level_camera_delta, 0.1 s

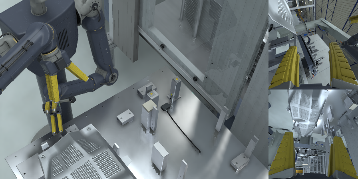R -203 1295 916, 37 85 -37, 71 0 70, 110. L -307 1601 963, 17 -38 -91, -18 -92 35, 93. Camera 1874, 2 81 58, 100 -3 0

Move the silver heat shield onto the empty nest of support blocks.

R500500500 L493496505497505499517
